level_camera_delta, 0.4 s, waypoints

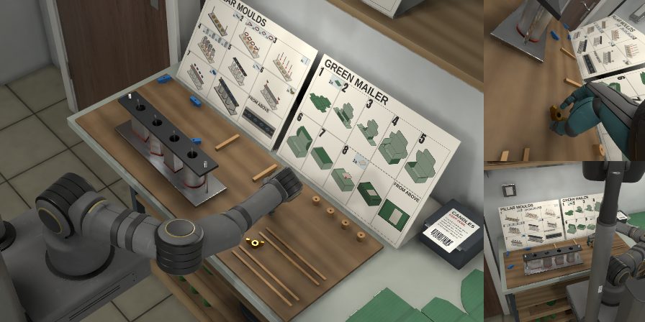R 80 1323 1155, 0 100 0, -11 0 99, 17, tips 13 19 104, 13 60 105, 6 37 62. Base. Camera 1349, 1 71 70, 100 -1 0

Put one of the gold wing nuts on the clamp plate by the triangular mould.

R500504500500500500499t500500500i500500500m500500500
